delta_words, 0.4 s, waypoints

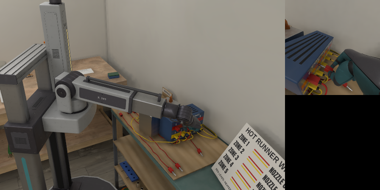R 260 916 1275, -19 94 30, 86 1 51, 0, tips 15 40 120, 16 64 122, 7 32 71, -8 29 64, -17 31 57. Base. Camera 1884, 1 48 88, 100 -1 0

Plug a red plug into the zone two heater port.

R left 4 up 5 away 4 tipnear 4 tipright 3t507536476i509457478m500500500r500500499l500500501 B500500500
